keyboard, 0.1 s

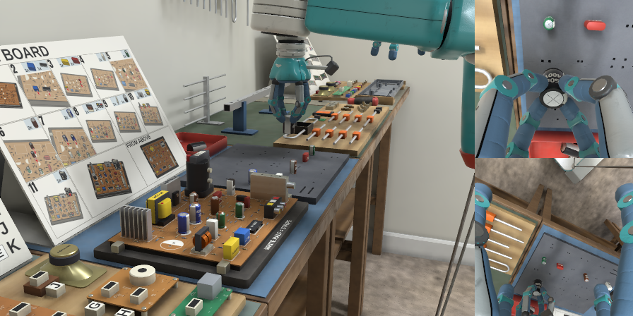R 347 86 1099, 0 100 0, -64 0 -77, 126, tips 0 -73 123, 72 0 123, 0 72 123, -72 0 123. L 111 223 1123, 0 100 0, 44 0 -90, 19, tips 0 15 124, 16 0 123, 0 -17 124, -16 0 123. Base. Camera 296, 0 27 96, 100 0 0

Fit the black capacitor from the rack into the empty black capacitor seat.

L> a9 r1 s21 q8 x15
